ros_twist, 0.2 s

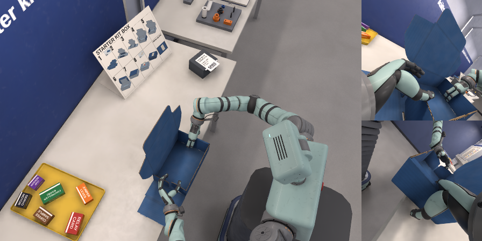R 516 -130 817, 1 5 -100, 6 100 5, 35, tips 12 15 105, 17 63 105, 3 63 105. L 524 102 880, -6 -99 -10, -100 7 -6, 48, tips 13 -9 105, 18 -69 105, 4 -70 105. Base. Camera 321 509 2137, 19 -47 -86, -92 -38 0

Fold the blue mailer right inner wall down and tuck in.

right_twist: {linear: {x: 0.000, y: 0.000, z: -0.004}, angular: {x: -0.01, y: 0.00, z: 0.00}}
right_gripper: {position: 0.035}
right_thumb: {thumb_x: 0.000, thumb_y: 0.000, thumb_z: 0.000}
right_index: {index_x: 0.000, index_y: 0.000, index_z: 0.000}
right_middle: {middle_x: 0.000, middle_y: 0.000, middle_z: 0.000}
left_twist: {linear: {x: 0.000, y: 0.002, z: 0.000}, angular: {x: 0.00, y: 0.00, z: 0.00}}
left_gripper: {position: 0.048}
left_thumb: {thumb_x: 0.000, thumb_y: 0.000, thumb_z: 0.000}
left_index: {index_x: 0.000, index_y: 0.000, index_z: 0.000}
left_middle: {middle_x: 0.000, middle_y: 0.000, middle_z: 0.000}
cmd_vel: {linear: {x: 0.000, y: 0.000}, angular: {z: 0.00}}
